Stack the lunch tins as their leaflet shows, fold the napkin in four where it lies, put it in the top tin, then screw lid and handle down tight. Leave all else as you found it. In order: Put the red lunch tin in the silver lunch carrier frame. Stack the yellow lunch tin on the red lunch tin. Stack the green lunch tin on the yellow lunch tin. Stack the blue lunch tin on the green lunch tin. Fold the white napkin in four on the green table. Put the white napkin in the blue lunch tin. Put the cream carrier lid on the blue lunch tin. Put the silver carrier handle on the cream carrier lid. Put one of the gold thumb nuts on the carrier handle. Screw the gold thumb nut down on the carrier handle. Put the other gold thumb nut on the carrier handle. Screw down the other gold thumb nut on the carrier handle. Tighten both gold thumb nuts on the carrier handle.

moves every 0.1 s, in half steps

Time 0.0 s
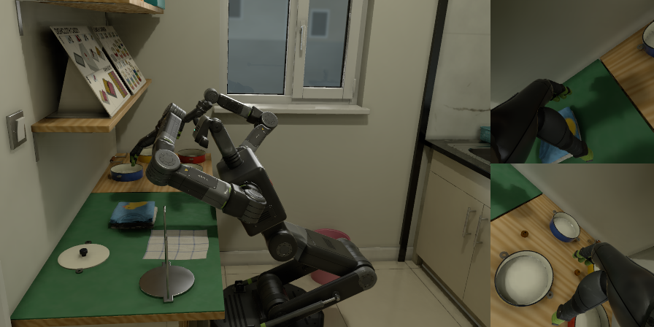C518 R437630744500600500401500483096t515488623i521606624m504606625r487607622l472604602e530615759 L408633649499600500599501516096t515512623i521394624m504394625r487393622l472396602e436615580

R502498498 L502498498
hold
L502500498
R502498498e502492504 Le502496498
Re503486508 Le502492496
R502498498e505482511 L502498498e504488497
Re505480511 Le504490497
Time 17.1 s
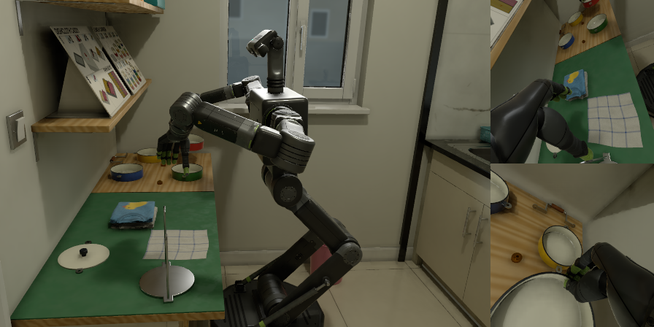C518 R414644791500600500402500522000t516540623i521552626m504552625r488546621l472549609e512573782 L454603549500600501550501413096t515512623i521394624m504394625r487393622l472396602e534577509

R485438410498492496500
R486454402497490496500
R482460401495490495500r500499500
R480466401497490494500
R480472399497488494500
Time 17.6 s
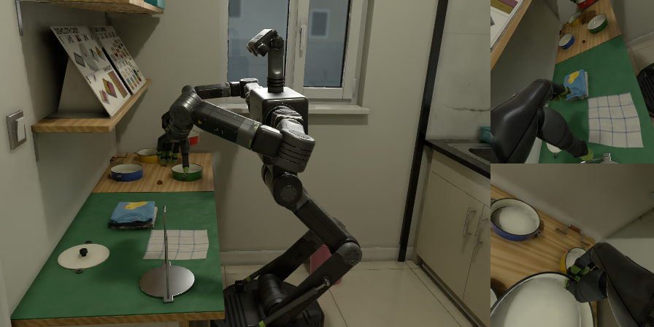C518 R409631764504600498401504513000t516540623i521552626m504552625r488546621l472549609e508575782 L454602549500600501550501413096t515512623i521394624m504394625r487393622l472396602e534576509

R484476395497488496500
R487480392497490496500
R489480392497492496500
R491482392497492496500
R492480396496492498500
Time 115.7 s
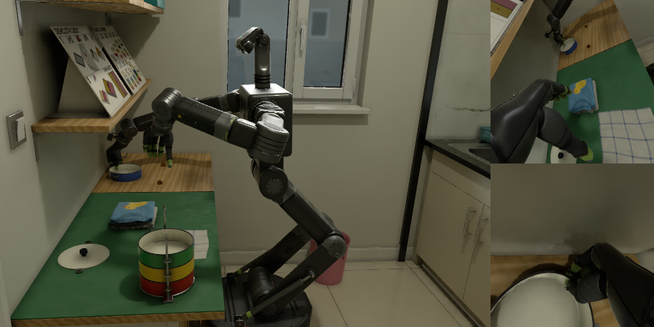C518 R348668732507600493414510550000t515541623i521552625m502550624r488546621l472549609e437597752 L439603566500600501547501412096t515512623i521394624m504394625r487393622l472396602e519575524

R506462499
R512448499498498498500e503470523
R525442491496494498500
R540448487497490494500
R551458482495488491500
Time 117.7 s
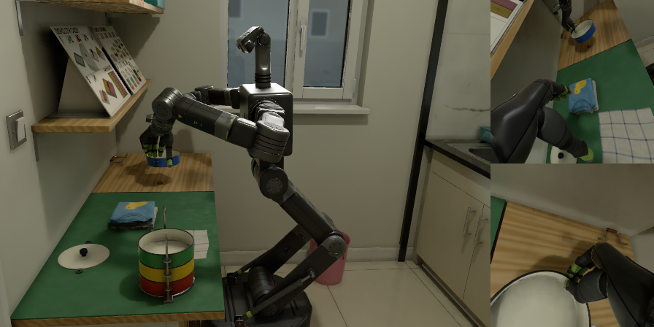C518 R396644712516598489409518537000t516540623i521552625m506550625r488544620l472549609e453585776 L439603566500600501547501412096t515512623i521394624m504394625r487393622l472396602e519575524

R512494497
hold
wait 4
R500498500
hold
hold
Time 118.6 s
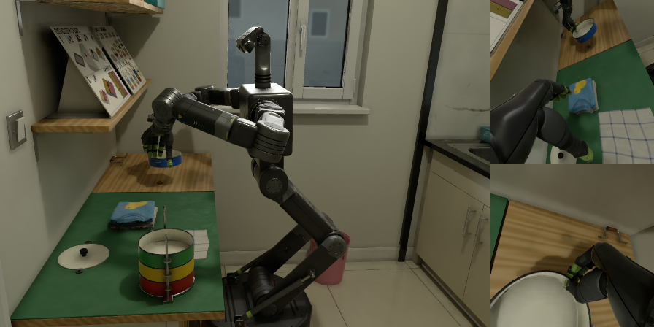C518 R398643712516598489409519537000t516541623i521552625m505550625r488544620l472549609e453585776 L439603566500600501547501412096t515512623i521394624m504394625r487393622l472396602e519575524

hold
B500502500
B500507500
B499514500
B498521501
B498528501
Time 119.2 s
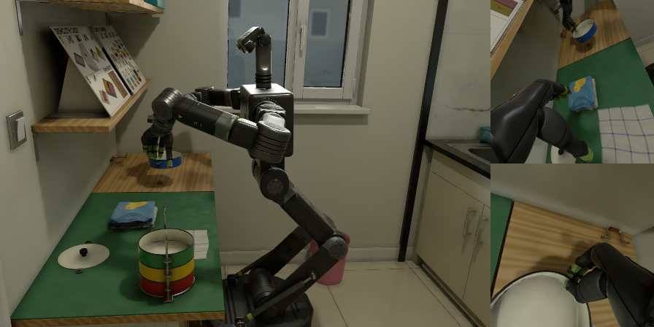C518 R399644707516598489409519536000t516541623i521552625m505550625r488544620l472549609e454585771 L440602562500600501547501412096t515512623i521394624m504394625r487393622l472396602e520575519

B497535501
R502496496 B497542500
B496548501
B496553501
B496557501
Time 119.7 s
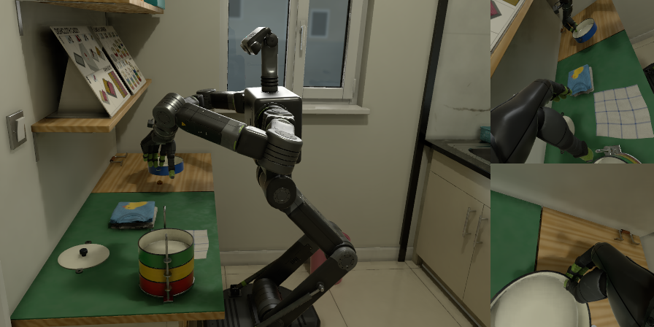C518 R404643684516598489409519536000t516541623i521552625m505550625r488544620l472549609e458585749 L446603539500600501548501412096t515512623i521394624m504394625r487393622l472396602e526575497

B496561501
B495564501
B495566502
B495567502
Rm500489493r500500499 B495568501
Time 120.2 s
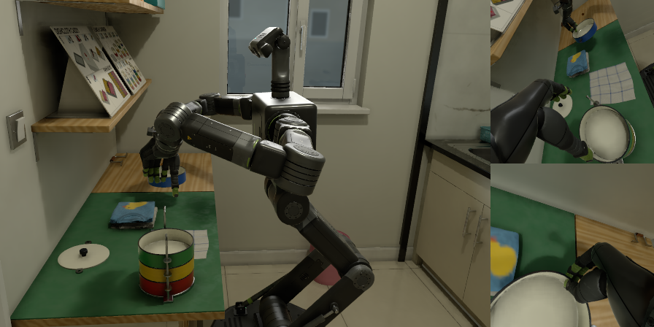C518 R411643649516598490409519536000t516541623i521552625m505550625r488544620l472549609e465585715 L454602505500600501548501412096t515512623i521394624m504394625r487393622l472396602e534575463

B495567501
B495566501
B495564502
B495561501
B495558501
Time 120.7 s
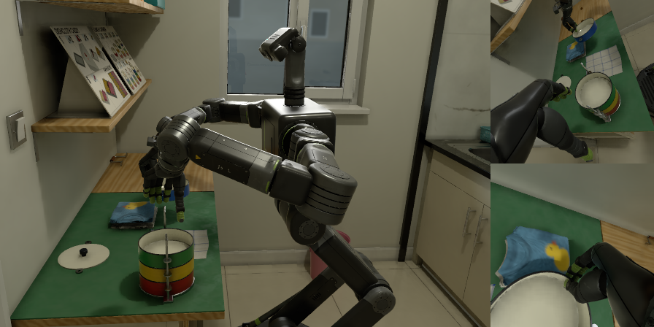C518 R419643615516598490408519535000t516541623i521552625m506551625r488545620l472549609e472585681 L462603470500600501548501413096t515512623i521394624m504394625r487393622l472396602e542575429

B496553501
B496549501
B497543501
B497537501
B498530501
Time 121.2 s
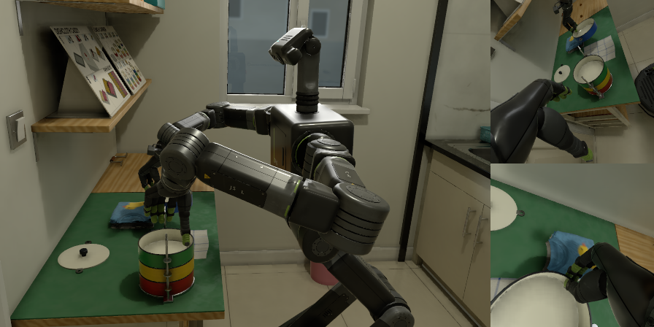C518 R424643590516598490408519535000t516541623i521552625m506551625r488545620l472549609e478585656 L468603446500600501549501413096t515512623i521394624m504394625r487393622l472396602e548575405

B498523500
B499515500
B499508500
hold
Rt504536479m499487493
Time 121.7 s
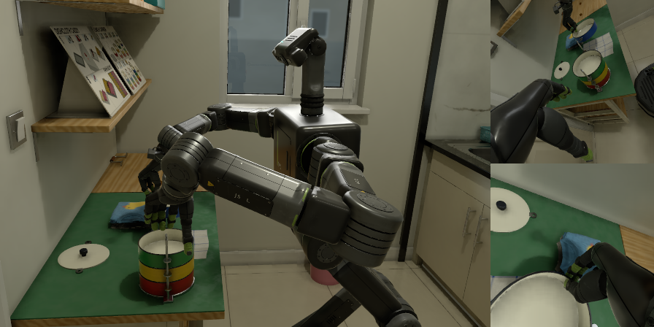C518 R426643583516598490408519535000t516541623i521552625m506551625r488545620l472549609e480585649 L470603439500600501549501413096t515512623i521394624m504394625r487393622l472396602e550575398

hold
hold
Rm502490494
hold
hold
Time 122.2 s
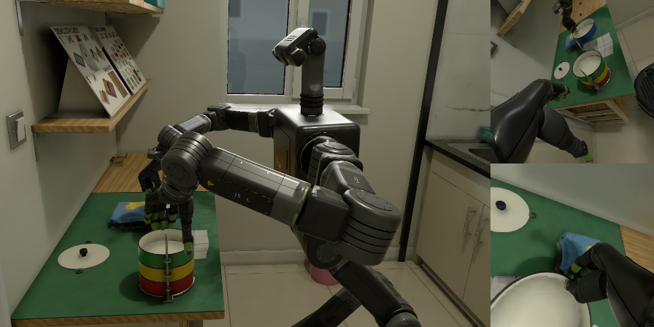C518 R426643583516598490408519535000t515541623i521552625m504550624r488545620l472549609e479585649 L470603439500600501549501413096t515512623i521394624m504394625r487393622l472396602e550575398

hold
R506490497498498500500
R511480491498494500500
R518466482498488502500
R525454475496484502500
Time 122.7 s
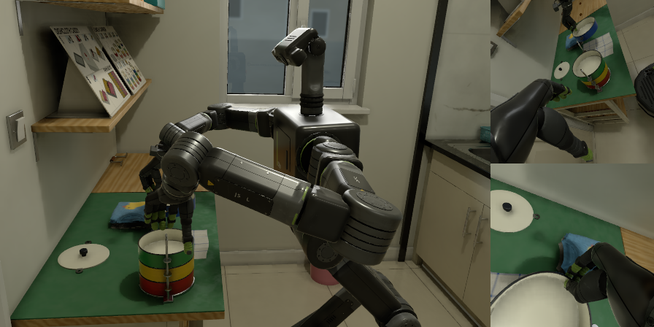C518 R428640581516598490407519531000t516541623i521552625m504550625r488545620l472549609e480584650 L469603439500600501549501413096t515512623i521394624m504394625r487393622l472396602e550575398

R532446468496482502500
R535444464496480500500
R537444458494480501500
R540448454494482501500
R539454446496486500500
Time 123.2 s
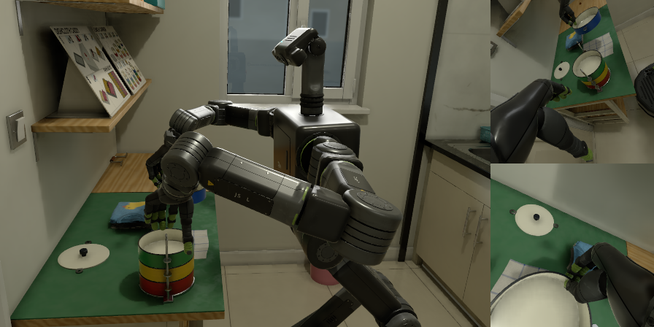C518 R437627571516598488403517514000t516541623i521552625m505550625r488545620l472549609e479580649 L470603439500600501549501413096t515512623i521394624m504394625r487393622l472396602e550575398

R536464438498488500500e466482464
R534472434498492500500
R536478434498494500500
R536484436m501489493r500500501
R534486438
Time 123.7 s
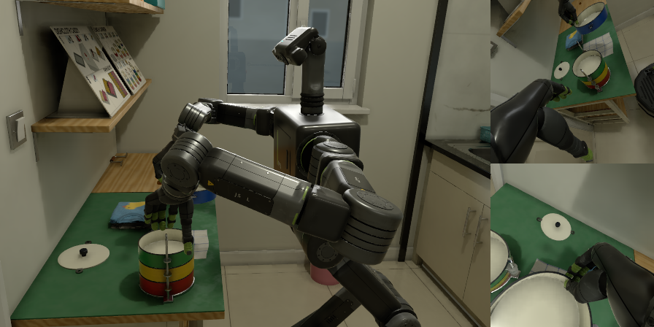C518 R446620554516598488402517507000t515541623i521552625m503550624r488545620l472549609e469577637 L470603439500600501549501413096t515512623i521394624m504394625r487393622l472396602e550574398

R532488433e460486433
R533488429m503492496r500498499
R532490433
R531492443
R523492458m501489494r500499499
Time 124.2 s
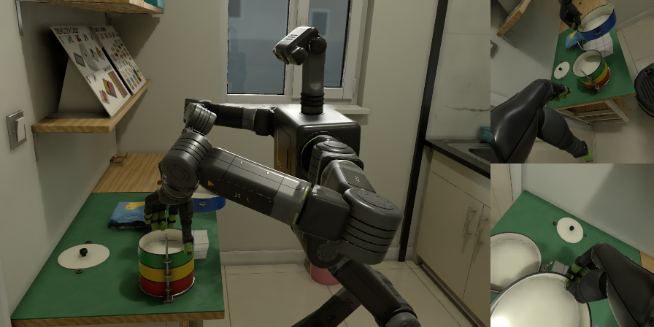C518 R454618537516598488402517507000t516541623i521552625m504550625r488545621l472549609e460575620 L470603439500600501549501413096t515512623i521394624m504394625r487393622l472396602e550574398

R515496476
R507498489
Rm502491495
hold
hold
hold
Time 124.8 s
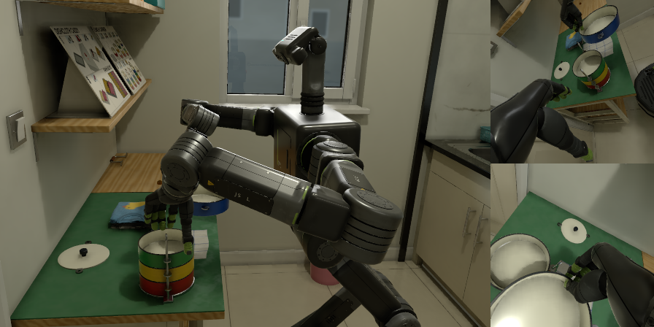C518 R456618533516598488402517507000t515541623i521552625m502549624r488545620l472549609e458575615 L469603439500600501549501413096t515512623i521394624m504394625r487393622l472396602e550574398

hold
R502498504
hold
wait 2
R500498496
R499498488500498498500
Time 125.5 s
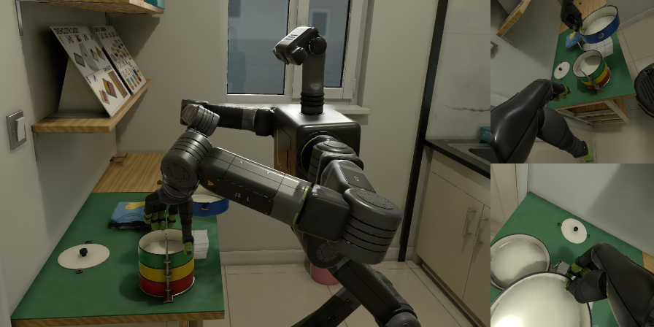C518 R456618533516598488402517507000t515541623i521552625m502549624r488545620l472549609e458575615 L470603439500600501549501413096t515512623i521394624m504394625r487393622l472396602e550574398

R495498475
R492498465498498498500
R489498456498498498500
R485498454498496498500e491494459
R483500454498496498500
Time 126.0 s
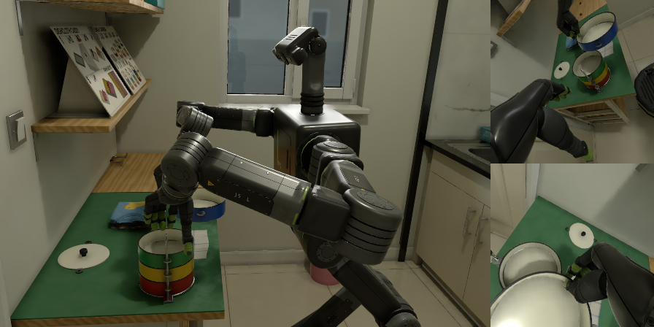C518 R452618522518598488402519504000t515541623i521552625m502549624r488545620l472549609e456575606 L469603439500600501549501413096t515512623i521394624m504394625r487393622l472396602e550574398

R481500457498498498500
R477504459498498498500t503536479i498476486r501500500
R472506464498498498500
R465510472
R458512479
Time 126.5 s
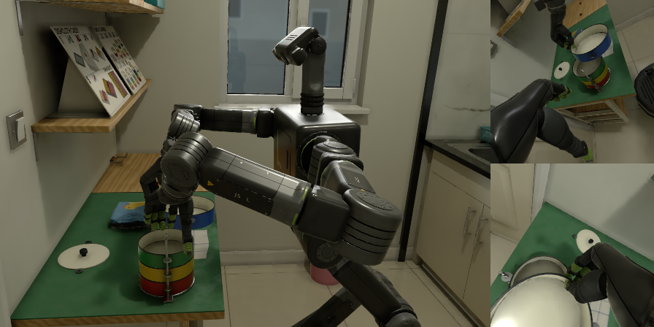C518 R446620513520597488402521503000t515540623i521551625m502549624r488545620l472549609e454576598 L469603439500600501549501413096t515512623i521394624m504394625r487393622l472396602e550574398

R453512486i497478488m503490495
R453512490498500500500
R456512495
R462512495
R474506499
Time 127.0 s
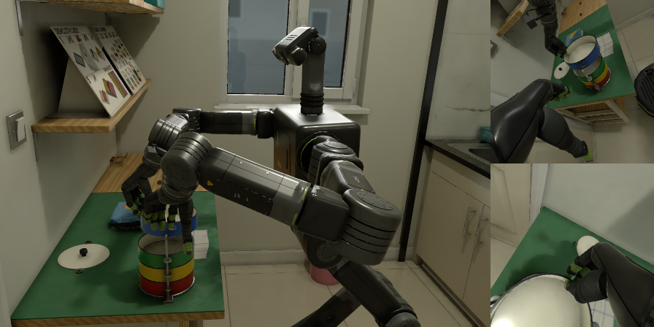C518 R434624510521597488402521502000t515540623i522551625m502549624r488546621l472549609e454578595 L469603439500600501549501413096t515512623i521394624m504394625r487393622l472396602e550574398

R484502500
hold
R498498502
hold
hold
hold
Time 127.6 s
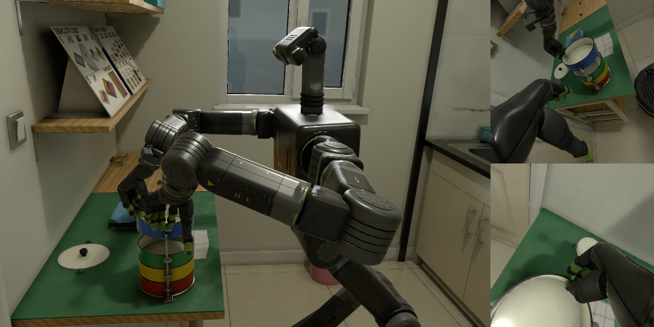C518 R432625510520597487402521502000t515540623i522551625m502549624r488546621l472549609e454579595 L469603439500600501549501413096t515512623i521394624m504394625r487393622l472396602e550574398

R502498504502504498500
R502498504504508497500m503489494r500498499e499490490
R502498504504508497500
R500498502502506496500
R502500502502504498500m499489494
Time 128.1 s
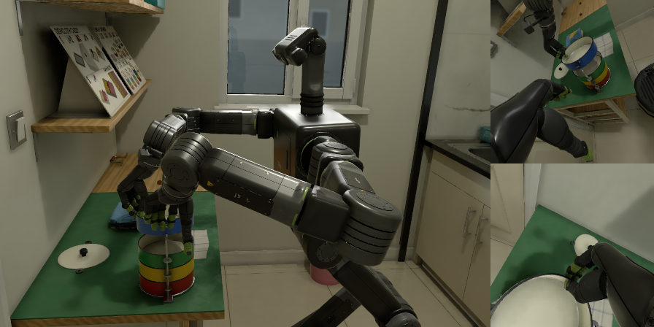C518 R432625510521597489403522508000t516540623i522551624m507551625r488546621l472549609e454577593 L469603439500600501549501413096t515512623i521394624m504394625r487393622l472396602e550574398

hold
hold
hold
R502496502504500502500
R502498504507502505500
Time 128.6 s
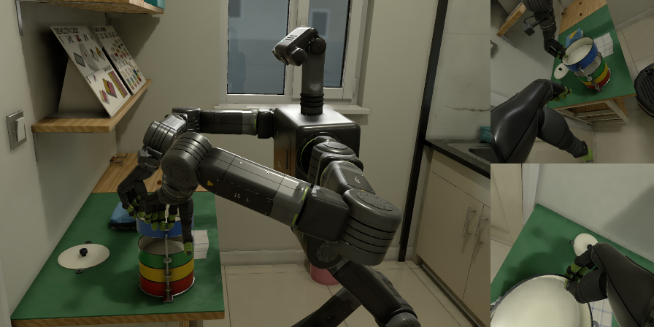C518 R432625510521597491403521509000t515540623i522551625m505551625r488546621l472549609e454577592 L469603439500600501549501413096t515512623i521394624m504394625r487393622l472396602e550574398

R502498502509502505500
R500498502507502505500
hold
hold
Rt504536479i497478488m500488493
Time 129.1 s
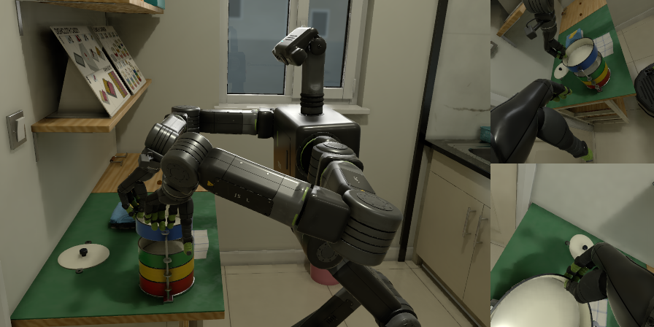C518 R431626510517598496402517512000t515540623i522551625m505551625r488546621l472549609e454576589 L469603439500600501549501413096t515512623i521394624m504394625r487393622l472396602e550574398

hold
hold
R504498502
R504502502500500498500
R504504502
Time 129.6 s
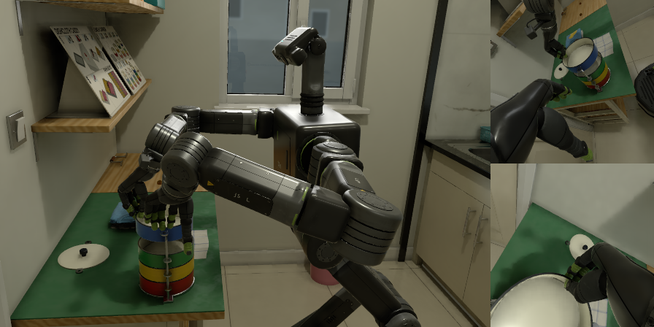C518 R431626511517598496402518511000t515540623i521551625m504550625r488545620l472549609e454576590 L469603439500600501549501413096t515512623i521394624m504394625r487393622l472396602e550574398

R504506500
R504504500
R504504502
R502504502
R502506502
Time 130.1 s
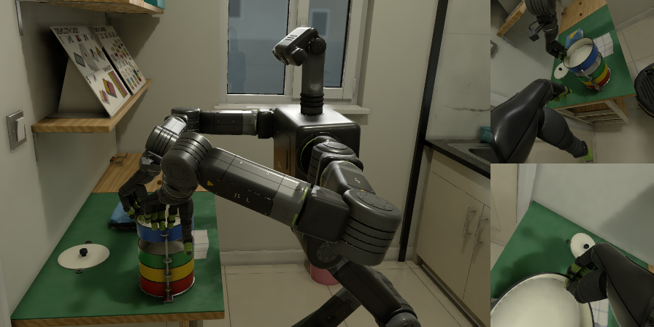C518 R432627510518598496402518511000t515540623i521551625m504550625r488545620l472549609e454577589 L469603439500600501549501413096t515512623i521394624m504394625r487393622l472396602e550574398

R502506502
R504504502
R504502502
hold
hold
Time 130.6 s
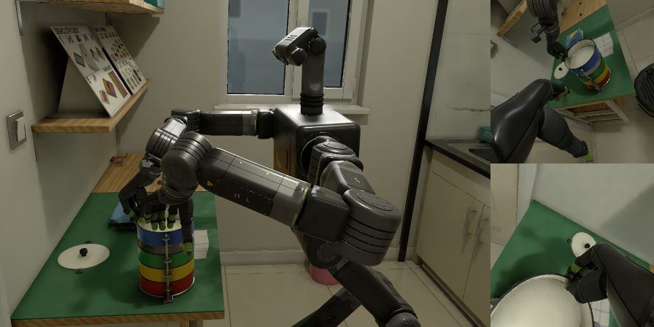C518 R432629510518598496402518511000t515540623i521551625m504550625r488546621l472549609e454578589 L469603439500600501549501413096t515512623i521394624m504394625r487393622l472396602e550574398

hold
hold
hold
hold
R504496502
hold
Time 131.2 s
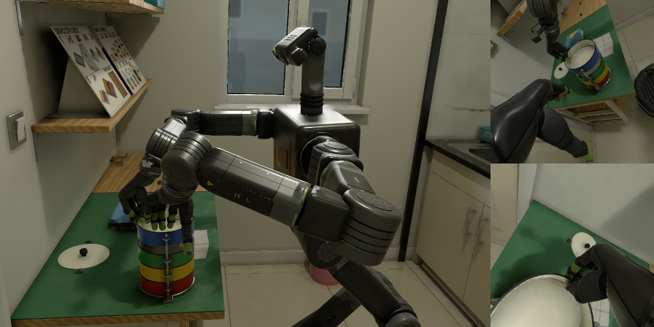C518 R432629510518598496402518511000t515540623i521551625m504550625r488546621l472549609e454578589 L469603439500600501549501413096t515512623i521394624m504394625r487393622l472396602e550574398

hold
hold
R502498504
R498500504498500502500
R498502504496500502500
R498504502
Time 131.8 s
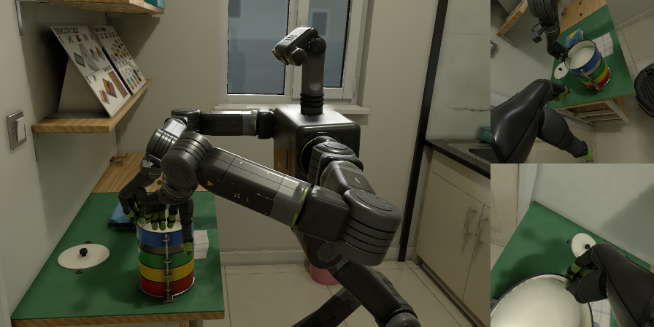C518 R432630510517598495402517511000t515540623i521551625m504550625r488546621l472549609e454579590 L469603439500600501549501413096t515512623i521394624m504394625r487393622l472396602e550574398

R500506500
R500506500
R500504502
R500504502
R502504504t505536479m501488493r501497498
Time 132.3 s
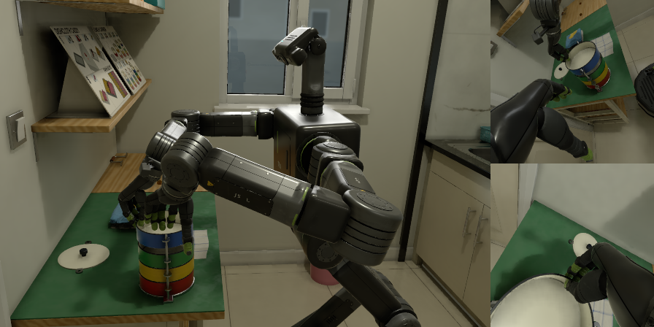C518 R431631510517598494402517511000t515540623i521551625m504550625r488546621l472549609e454580590 L469603439500600501549501413096t515512623i521394624m504394625r487393622l472396602e550574398

R502506504
R502506504
R502508504
R502506502
R502506502
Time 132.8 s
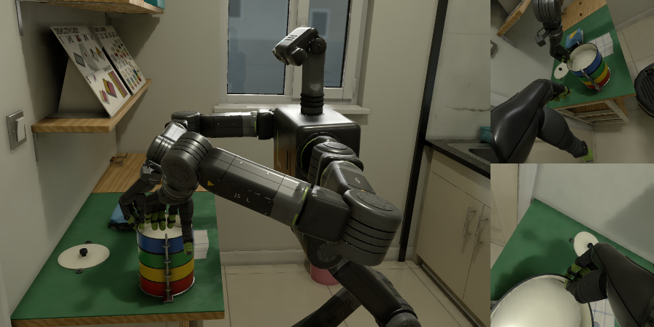C518 R432634510517598494402517511000t515540623i521551625m503549624r488545620l472549609e454581590 L469603439500600501549501413096t515512623i521394624m504394625r487393622l472396602e550574398

R502504500r500498499
R502504502
R502504502
R502506502
R502498502
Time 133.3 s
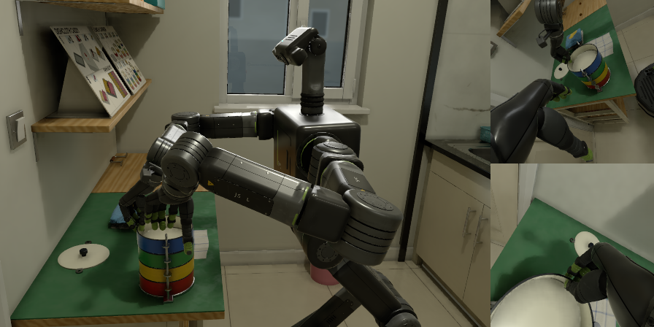C518 R431635510516598494402517511000t515540623i521551624m503549624r488545620l472549609e454582590 L470603439500600501549501413096t515512623i521394624m504394625r487393622l472396602e550574398

hold
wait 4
Rt505535480i498479488
Rt502518493i499489495m501495497r500499500
Rt500499500i499500500m500500501r500501500
Ri500501500m500501500l500501500
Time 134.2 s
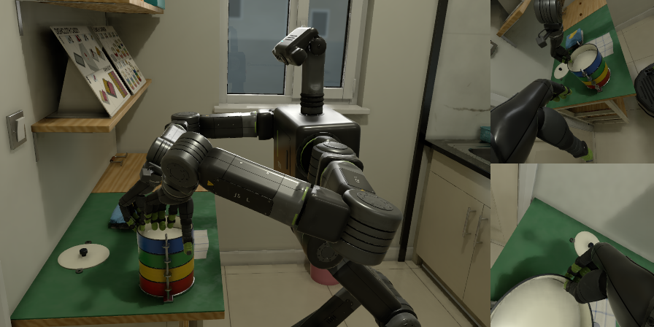C518 R431635510517598494402517511000t515538624i520552625m502550625r488546620l472549609e454582590 L469603439500600501549501413096t515512623i521394624m504394625r487393622l472396602e550574398

Rt500499500i500502500m500502500r500502500l500502500
Rt500499499i500502499m500502499r500503500l500503500
Rt500498500i500503500m500503500r500504500l500504500
Rt500491500i500510500m500512500r500514501l500512500
Rt500487501i500515501m500517501r500518501l500519500
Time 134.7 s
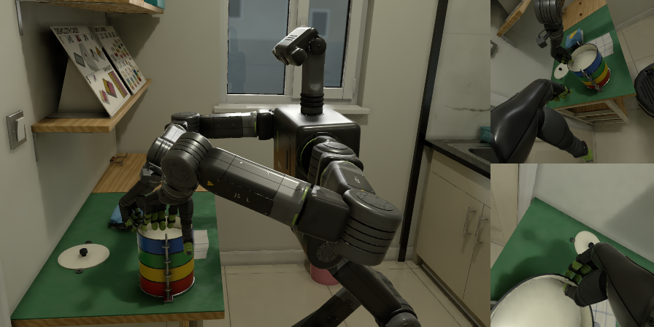C518 R432635510517598494402518511013t515532624i521560625m502559624r488556621l472559609e454582590 L469603439500600501549501413096t515512623i521394624m504394625r487393622l472396602e550574398

Rt500490501i500512501m501514501r500513501l500515500
Rr500510501l501509500
Rm501502500
hold
hold
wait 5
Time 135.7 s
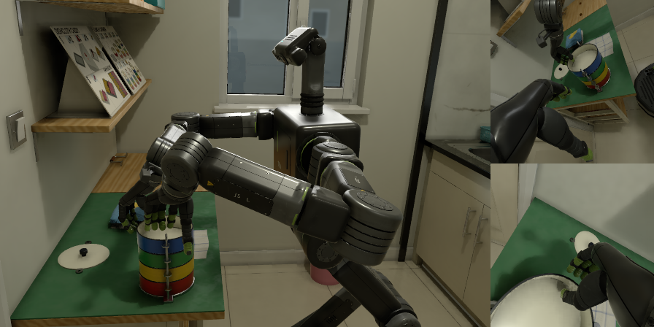C518 R432635510517598494402518511030t515524625i521569625m504569625r488570622l473571610e454582590 L469603439500600501549501413096t515512623i521394624m504394625r487393622l472396602e550574398

R502492502
R502486502
R498474502
R494464501
R490456501
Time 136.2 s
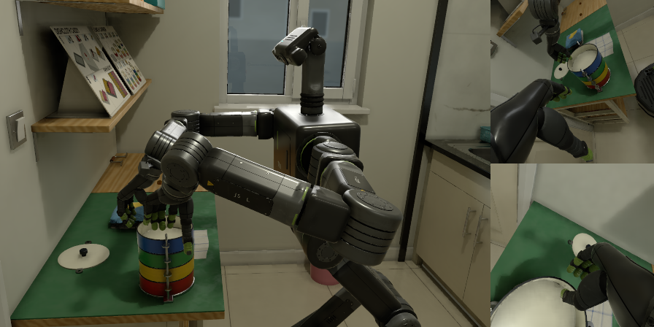C518 R430630510517598494402517511030t515524625i521569625m504569625r488570622l473571610e454580590 L469603439500600501549501413096t515512623i521394624m504394625r487393622l472396602e550574398

R486452500
R482454502
R482464502
R488478503
hold
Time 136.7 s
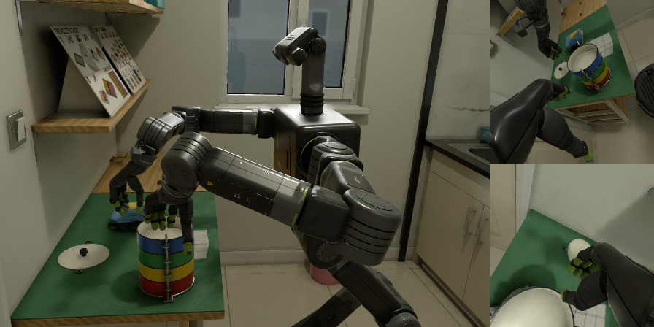C518 R427621510517598494402518511030t515524625i521569625m504569625r488570622l473571610e454575589 L469603439500600501549501413096t515512623i521394624m504394625r487393622l472396602e550574398

hold
R502498502
B499495500
B498484499
B495469497
B493455495
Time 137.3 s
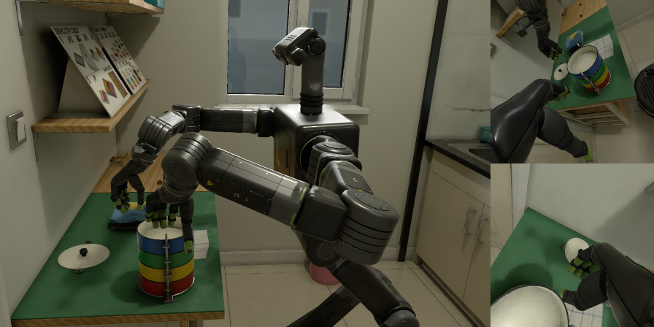C518 R426621513517598495402517511030t515524625i521569625m504569625r488570622l473571610e454575596 L469603442500600502549502413096t515512623i521394624m504394625r487393622l472396602e549574405

B491446495
B491443495
B491446495
B493453496
B495466497
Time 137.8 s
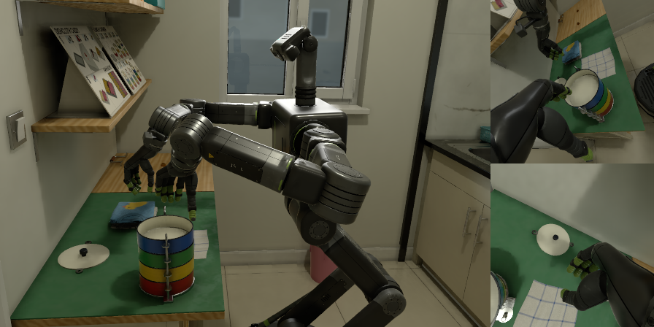C518 R426621548517598493402518513030t515524625i521569625m504569625r488570622l473571610e456575625 L468602477500600501547501412096t515512623i521394624m504394625r487393622l472396602e547574433

B497481498
hold
hold
hold
hold
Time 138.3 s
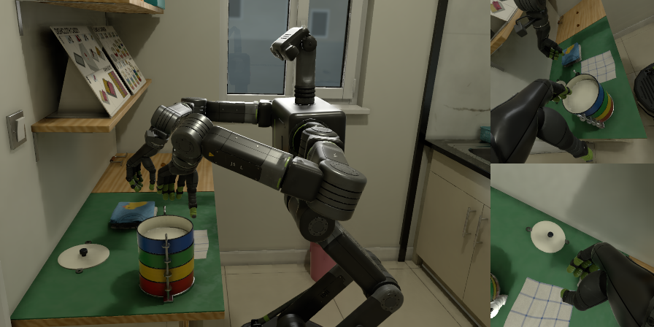C518 R426621552517598494402517513030t515524625i521569625m504569625r488570622l473571610e456575630 L467603479500600502547501412096t515512623i521394624m504394625r487393622l472396602e547574438

hold
hold
hold
hold
hold
